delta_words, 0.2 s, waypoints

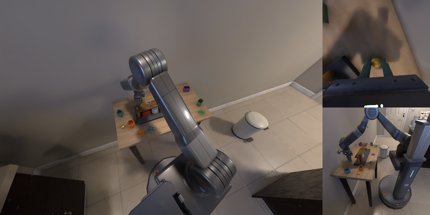R -168 676 575, 0 100 0, 8 0 100, 31. Base. Head 54 52. Camera 1519, 0 79 61, 100 0 0

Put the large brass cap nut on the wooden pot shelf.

R up 5 near 2 ccw 1 close 10 B500500500
